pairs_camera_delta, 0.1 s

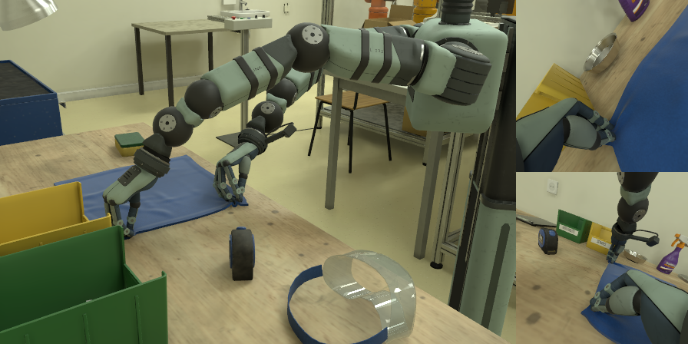R -41 49 1053, 9 98 -17, -87 -1 -50, 0, tips 11 36 105, 18 39 104, 3 45 107, -10 52 101. L -238 99 933, -1 93 37, 83 -19 52, 0, tips 13 -31 105, 18 -44 106, 2 -41 105, -10 -38 102. Camera 1363, 1 -93 -38

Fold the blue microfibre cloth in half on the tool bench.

R: position x=+6 y=-14 z=-13 rotation rx=-0.4 ry=+0.8 rz=+0.8 thumb thumb_x=+6 thumb_y=+35 thumb_z=-18 index index_x=-2 index_y=-15 index_z=-9 middle middle_x=+2 middle_y=-15 middle_z=-7 ring ring_x=+0 ring_y=-2 ring_z=+0 | L: position x=+2 y=-13 z=-16 rotation rx=-0.8 ry=+0.1 rz=+1.2 thumb thumb_x=+4 thumb_y=-34 thumb_z=-18 index index_x=-3 index_y=+21 index_z=-10 middle middle_x=+2 middle_y=+8 middle_z=-4 ring ring_x=+0 ring_y=-1 ring_z=+0
